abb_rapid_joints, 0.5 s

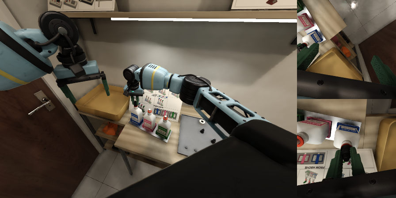R joints 94 16 -84 59 83 -90 70, 588 -132 202, 0 0 -100, 46 89 0, 17. L joints 108 16 -72 84 -84 111 -110, 467 61 404, 0 0 -100, 0 100 0, 110. Torso joints 505. Base. Camera 109 -32 639, 71 -29 -65, -37 -93 0
T_ROB_R: MoveAbsJ [94.3,16.4,-84.3,59.3,82.8,-90.3,70.0], vmax, fine, tool0;
T_ROB_R: g_MoveTo 16.9;
T_ROB_L: MoveAbsJ [108.4,16.5,-71.9,83.8,-84.4,110.7,-110.4], vmax, fine, tool0;
T_ROB_L: g_MoveTo 110.0;
Set_torso [504.7];
Set_base [0.0,0.0,0.0];

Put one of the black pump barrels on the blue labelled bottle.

T_ROB_R: MoveAbsJ [93.7,16.5,-84.4,59.5,82.4,-89.6,70.1], vmax, fine, tool0;
T_ROB_R: g_MoveTo 0.0;
Set_base [-0.1,-0.1,0.0];
